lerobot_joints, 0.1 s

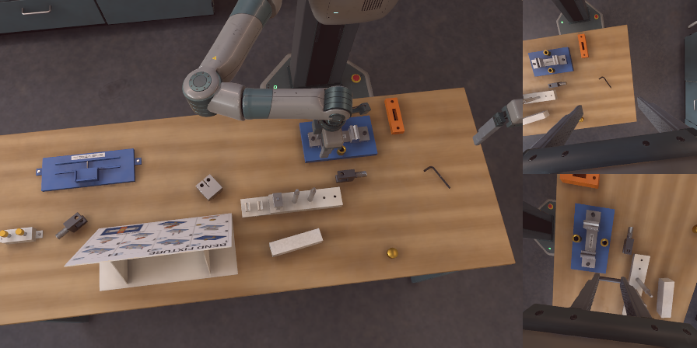R joints 89 38 -79 116 -87 100 -12, 535 -166 175, 1 -1 -100, 100 -1 1, 49. L joints 118 36 -95 81 -70 105 -133, 644 249 376, 0 0 -100, 0 100 0, 128. Torso joints 680. Base. Camera 1017 -410 1413, -32 4 -95, 12 99 0
{"right_j1.pos": 89.1, "right_j2.pos": 38.4, "right_j3.pos": -78.8, "right_j4.pos": 115.8, "right_j5.pos": -86.7, "right_j6.pos": 100.2, "right_j7.pos": -11.9, "right_grip.pos": 38, "left_j1.pos": 117.6, "left_j2.pos": 35.8, "left_j3.pos": -94.7, "left_j4.pos": 81.1, "left_j5.pos": -69.5, "left_j6.pos": 104.6, "left_j7.pos": -133.0, "left_grip.pos": 100, "t1.pos": 679.7, "forward.pos": 0.0, "left.pos": 0.0, "turn_left.pos": 0.0}

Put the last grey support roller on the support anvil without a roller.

{"right_j1.pos": 88.5, "right_j2.pos": 30.4, "right_j3.pos": -81.0, "right_j4.pos": 120.1, "right_j5.pos": -87.3, "right_j6.pos": 97.8, "right_j7.pos": 0.3, "right_grip.pos": 30, "left_j1.pos": 117.6, "left_j2.pos": 35.8, "left_j3.pos": -94.7, "left_j4.pos": 81.0, "left_j5.pos": -69.5, "left_j6.pos": 104.7, "left_j7.pos": -133.1, "left_grip.pos": 100, "t1.pos": 678.4, "forward.pos": 0.1, "left.pos": -0.2, "turn_left.pos": 0.0}
